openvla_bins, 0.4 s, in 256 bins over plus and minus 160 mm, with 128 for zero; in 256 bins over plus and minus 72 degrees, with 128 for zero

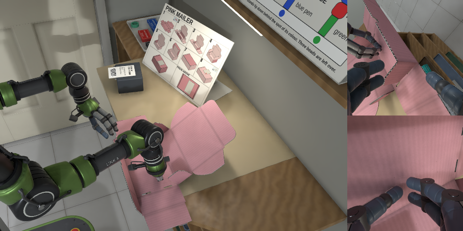R -58 177 1152, -1 25 97, -28 -93 24, 5, tips 0 -12 145, 12 10 147, -12 10 147. L -234 61 1202, 61 78 11, -50 28 82, 56, tips 0 37 145, 12 -36 147, -12 -36 147. Base. Camera 961, 1 -71 -70

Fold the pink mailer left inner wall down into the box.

128 128 128 128 128 128 72 128 128 128 128 128 128 128 128 128 124 130 176 120 143 132 113 128 128 128 128 128 128 128 128 128 128 128 128
